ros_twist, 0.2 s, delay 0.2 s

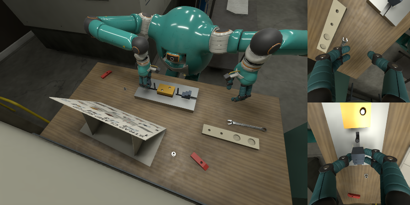R 404 -35 79, 0 0 -100, 98 18 0, 23, tips 0 -22 145, 12 19 146, -12 19 146. L 342 372 161, 0 0 -100, -74 -67 -1, 42, tips 0 30 145, 12 -29 147, -12 -29 147. Base. Camera 793 299 660, -42 -34 -84, -51 86 -9

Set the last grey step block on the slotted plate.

right_twist: {linear: {x: -0.002, y: 0.000, z: -0.001}, angular: {x: 0.00, y: 0.00, z: 0.00}}
right_gripper: {position: 0.008}
right_thumb: {thumb_x: 0.000, thumb_y: 0.000, thumb_z: 0.000}
right_index: {index_x: 0.000, index_y: 0.000, index_z: 0.000}
right_middle: {middle_x: 0.000, middle_y: 0.000, middle_z: 0.000}
left_twist: {linear: {x: 0.000, y: 0.000, z: 0.000}, angular: {x: 0.00, y: 0.00, z: 0.00}}
left_gripper: {position: 0.042}
left_thumb: {thumb_x: 0.000, thumb_y: 0.000, thumb_z: 0.000}
left_index: {index_x: 0.000, index_y: 0.000, index_z: 0.000}
left_middle: {middle_x: 0.000, middle_y: 0.000, middle_z: 0.000}
cmd_vel: {linear: {x: 0.000, y: 0.000}, angular: {z: 0.00}}
